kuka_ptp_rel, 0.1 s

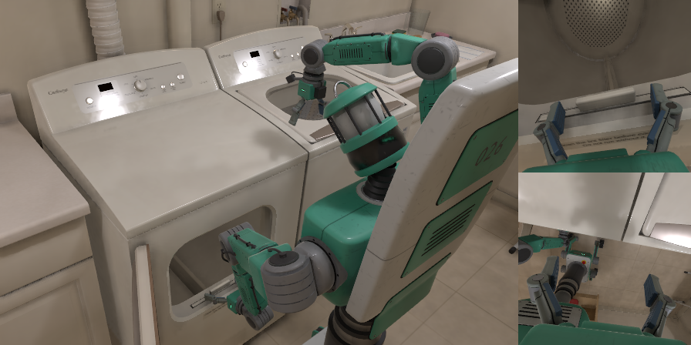R joints 165 1 18 92 -6 -74 19, 460 -185 1043, 0 0 -100, 0 -100 0, 116. L joints 65 -16 6 74 -163 -89 -11, 500 123 425, 97 3 -22, 3 -100 -2, 116. Torso joints 127. Camera -409 768 1664, 63 -55 -55, -63 -78 6

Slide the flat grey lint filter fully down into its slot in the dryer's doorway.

L: PTP_REL {A1 0.64, A2 -0.44, A3 0.21, A4 2.76, A5 0.62, A6 -1.61, A7 0.34}
